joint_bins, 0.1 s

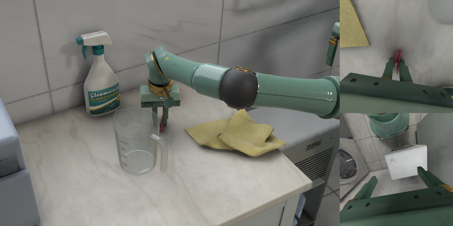R joints 137 13 -89 116 -95 102 -109, 377 6 935, 0 0 -100, 0 100 0, 110. L joints -13 110 12 80 137 -87 -5, 499 588 813, 0 0 -100, 41 91 0, 17. Torso joints 138. Camera -478 1116 1750, 67 -39 -63, -49 -87 1

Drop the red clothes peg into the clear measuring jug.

128 128 128 128 128 128 128 255 131 128 127 128 129 125 129 36 128
